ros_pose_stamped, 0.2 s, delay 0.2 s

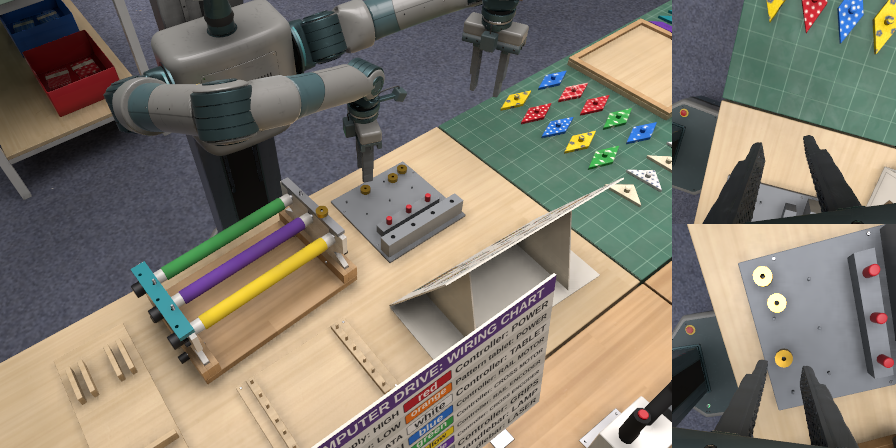R 371 181 936, 0 0 -100, 96 -29 0, 38. L 397 499 1059, 0 0 -100, 87 50 0, 45. Base. Camera 1224 -318 1902, -58 28 -76, 49 87 -6
right_pose: {position: {x: 0.3712, y: 0.1811, z: 0.9364}, orientation: {x: -0.803, y: -0.596, z: 0.001, w: 0.001}}
right_gripper: {position: 0.0381}
left_pose: {position: {x: 0.3971, y: 0.4990, z: 1.0593}, orientation: {x: -0.501, y: -0.865, z: 0.001, w: 0.001}}
left_gripper: {position: 0.0453}
base: {forward: 0.0000, left: 0.0000, turn_left: 0.000}

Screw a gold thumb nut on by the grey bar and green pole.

right_pose: {position: {x: 0.3716, y: 0.1815, z: 0.9159}, orientation: {x: -0.795, y: -0.607, z: -0.002, w: 0.001}}
left_pose: {position: {x: 0.3972, y: 0.4988, z: 1.0594}, orientation: {x: -0.501, y: -0.865, z: 0.000, w: 0.001}}
